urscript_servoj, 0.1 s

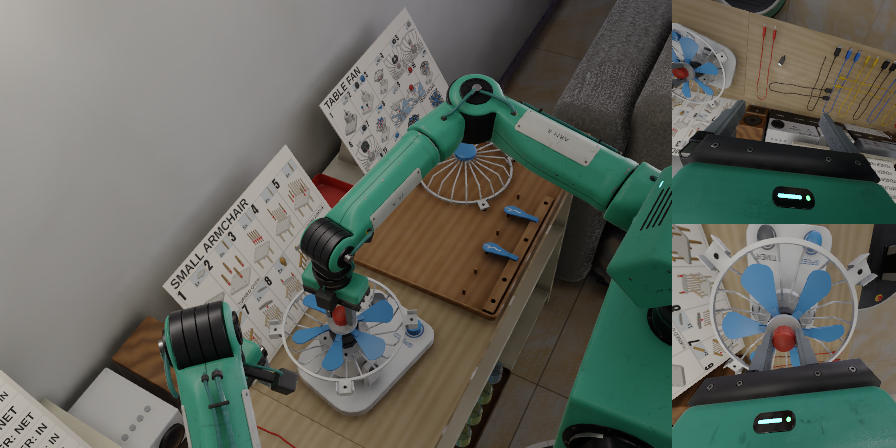R joints 98 15 -99 91 -82 83 165, 572 22 210, 0 0 -100, -100 0 0, 33. L joints 106 56 -75 100 105 -115 49, 537 335 428, 0 0 -100, 0 100 0, 110. Torso joints 605. Base. Camera 140 598 1322, 37 -53 -76, -87 -47 -10
servoj([1.7181, 0.2553, -1.7195, 1.5935, -1.4291, 1.4539, 2.8856]) # right
rq_move(179) # right
servoj([1.8461, 0.9779, -1.3108, 1.7513, 1.8307, -2.0143, 0.8535]) # left
rq_move(0) # left
set_torso([0.605])
set_base([0.000, 0.000, 0.0000])

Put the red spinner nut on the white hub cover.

servoj([1.7175, 0.2545, -1.7206, 1.5926, -1.4289, 1.4538, 2.8941]) # right
rq_move(147) # right
